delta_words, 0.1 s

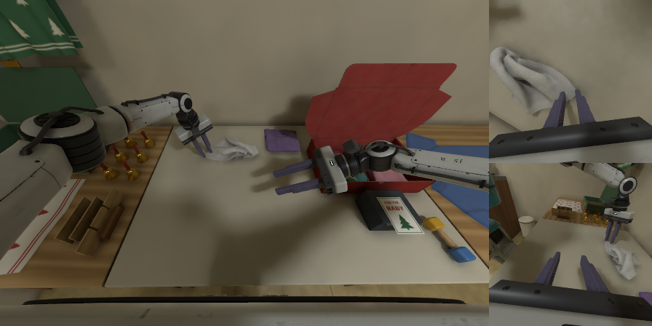R 105 419 275, -88 47 1, 1 0 100, 51. L -170 526 506, 14 99 11, -78 17 -60, 25. Base. Head 0 50. Camera 551, 0 77 64, 100 0 0

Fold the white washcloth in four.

R tipaway 0 L down 3 B500500500 E500500
